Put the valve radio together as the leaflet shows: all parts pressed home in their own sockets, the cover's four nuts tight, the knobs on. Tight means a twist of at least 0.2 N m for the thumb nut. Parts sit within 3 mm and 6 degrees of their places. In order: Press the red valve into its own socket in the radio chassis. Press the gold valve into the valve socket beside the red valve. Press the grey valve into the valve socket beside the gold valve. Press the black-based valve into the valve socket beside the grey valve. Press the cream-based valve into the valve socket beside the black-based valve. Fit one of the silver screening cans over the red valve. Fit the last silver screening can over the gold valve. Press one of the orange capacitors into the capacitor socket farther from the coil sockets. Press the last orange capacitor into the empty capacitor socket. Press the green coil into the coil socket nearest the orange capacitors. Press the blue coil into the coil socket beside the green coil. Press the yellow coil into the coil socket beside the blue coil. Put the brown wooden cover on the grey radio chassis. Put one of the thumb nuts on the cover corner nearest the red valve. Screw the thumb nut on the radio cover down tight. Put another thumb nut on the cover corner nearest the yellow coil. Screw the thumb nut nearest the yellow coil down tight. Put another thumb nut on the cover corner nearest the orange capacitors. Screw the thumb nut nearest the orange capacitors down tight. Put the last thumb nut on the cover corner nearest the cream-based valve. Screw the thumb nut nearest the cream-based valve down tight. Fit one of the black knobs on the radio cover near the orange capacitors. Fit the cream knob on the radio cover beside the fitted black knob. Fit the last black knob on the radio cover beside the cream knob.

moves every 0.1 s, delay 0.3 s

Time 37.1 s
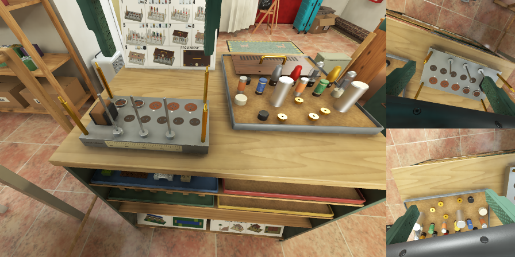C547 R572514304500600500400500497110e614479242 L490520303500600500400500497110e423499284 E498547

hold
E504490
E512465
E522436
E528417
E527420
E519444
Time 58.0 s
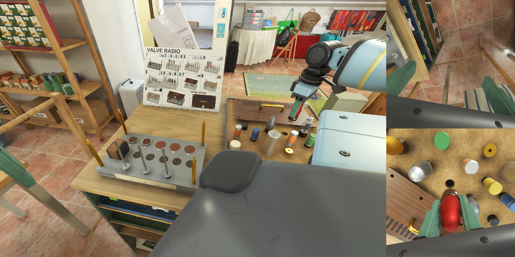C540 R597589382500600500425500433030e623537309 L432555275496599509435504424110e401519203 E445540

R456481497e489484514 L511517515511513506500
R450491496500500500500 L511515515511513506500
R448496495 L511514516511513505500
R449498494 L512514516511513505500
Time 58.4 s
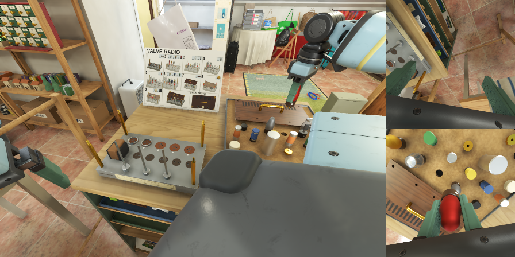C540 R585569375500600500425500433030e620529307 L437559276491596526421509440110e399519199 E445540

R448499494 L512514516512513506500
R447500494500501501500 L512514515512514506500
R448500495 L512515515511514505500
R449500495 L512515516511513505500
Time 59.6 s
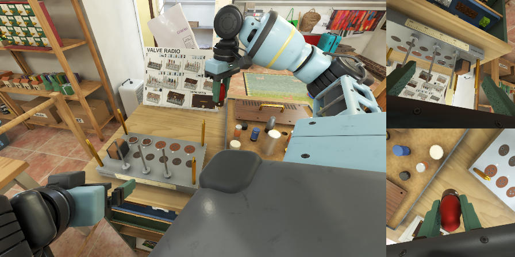C540 R519570374500600500424500435030e589544349 L453581302500569572400501499110e398541208 E445540

R449501494 L512513512510512505500
R448501494e453497510 L512513510510511505500
R448501495e456488507 L511509510510511505500
R448503494e459483504 L509511508508510504500
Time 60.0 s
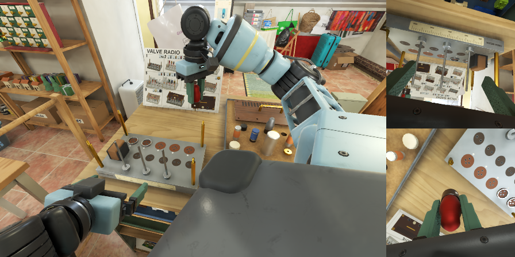C540 R499567367500600500424501435030e569545352 L457584302508559581401493515110e398546204 E445540

R449504494500501500500e459482501 L507512507506508503500
R448499496e458478498 L506505508506507503500
R448502497 L505506505504505502500
R448504496 L502503502
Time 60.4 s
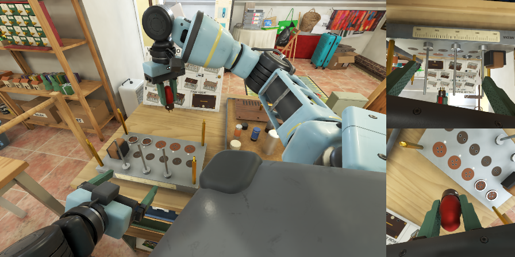C540 R477567364501600500424501434030e550541356 L462589306517549586405483528110e399554204 E445540

R450507495
R454516495e459500489
R465524496
R479531497
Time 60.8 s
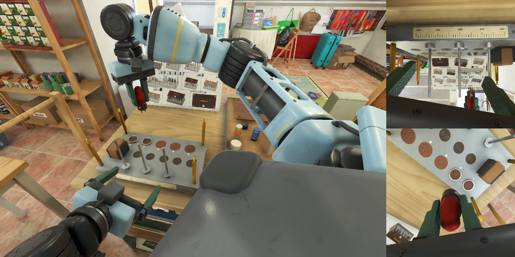C540 R454569364501600500423501436030e529536355 L463592310521545587408479533110e398558207 E445540

R492533499 L501501500
R498529500
R501520501
R501510500
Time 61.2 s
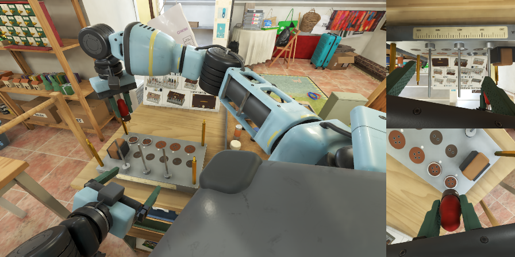C540 R446580362501600501423501436030e521539351 L468593309521545587408480533110e403559207 E445540

hold
hold
hold
R500510502
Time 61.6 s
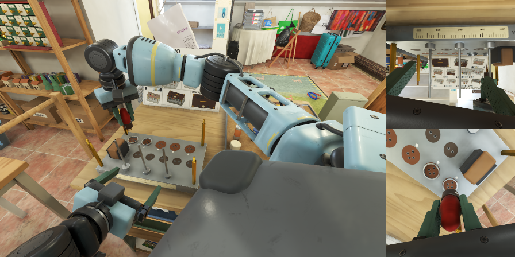C540 R441585361500600501424500435030e517542351 L464591308520545587408480532110e400557205 E445540

R500519503500501500500
R501520502
R501516502
R501515502
R500515502e500503499
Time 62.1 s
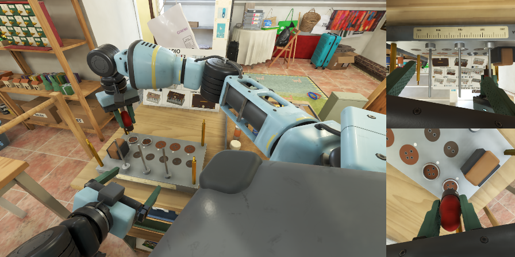C540 R442588361500600500423501436030e517542350 L464589307521545587408480533110e399556205 E445540

R499510501
hold
hold
hold
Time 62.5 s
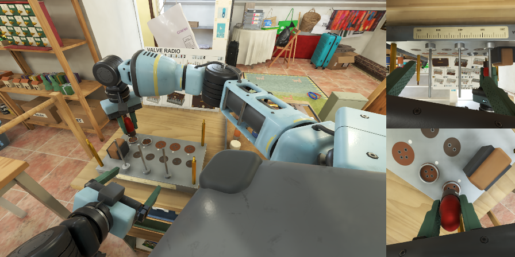C540 R442599367500600500423501436030e518549356 L464593313521545587408480533110e399560210 E445540

hold
hold
R500501499
R500502499
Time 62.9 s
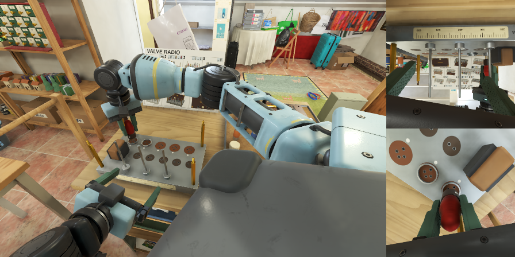C540 R441597362500600501423500436030e517546350 L463591308521545587408480533110e399557205 E445540

R500503498499499500500
R500502498
R500501499500500500500
hold
hold
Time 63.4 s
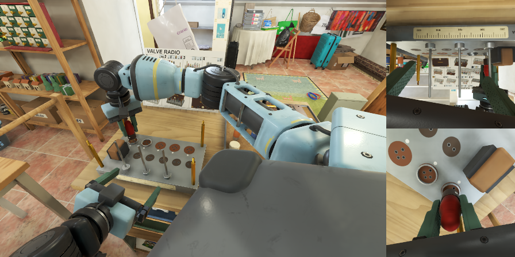C540 R441598362500600500423500436030e517547350 L463591308521545587408480533110e399557205 E445540

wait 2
R500500500
R500501499
R500502500
hold
R501501500
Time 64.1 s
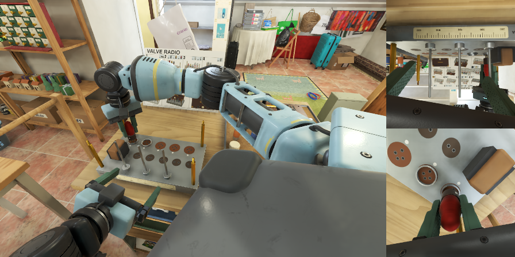C540 R441599361500600500423500436030e517547350 L463591308521545587408480533110e399557205 E445540

R500502499
R500502500
R500502500
R500502500
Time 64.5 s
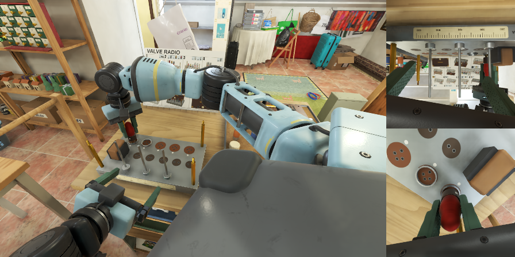C540 R442599361500600500423500436030e518547350 L463591308521545587408480533110e399557205 E445540

R500502500
R500503500
R501504499
R501504499
R501504499
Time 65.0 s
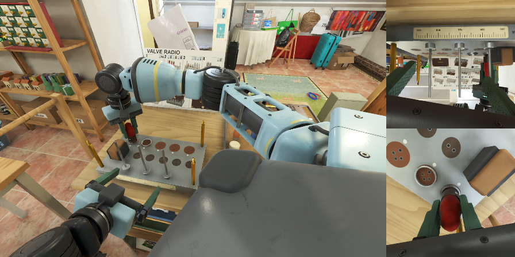C540 R441600362500600500423500436030e518548351 L463591308521545587408480533110e399557205 E445540

R501504499
R501504499
R500504498
R500504498
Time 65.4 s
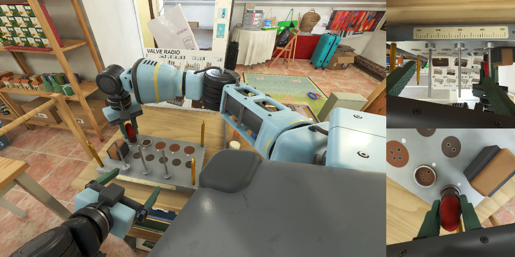C540 R441601362499600501423500436030e518548351 L463591308521545587408480533110e399557205 E445540

R500504499
R500504499
R500505499
R500506499
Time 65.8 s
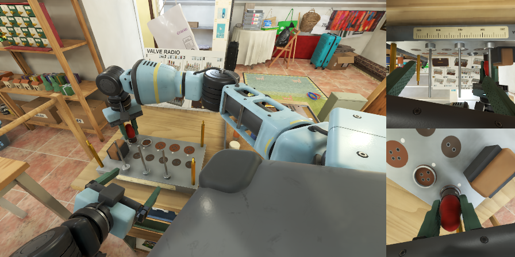C540 R441602362500600501423500436030e518549350 L463591308521545587408480533110e399557205 E445540

R500500500500500500500
hold
hold
hold
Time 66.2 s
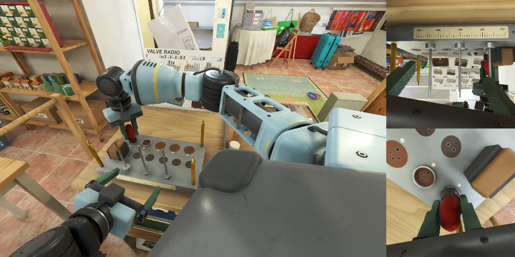C540 R441602362500600501423500436030e517549350 L463591308521545587408480533110e399557205 E445540

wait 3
R500502499499500500500
R500505499
R500507499
R500509499
R500509499
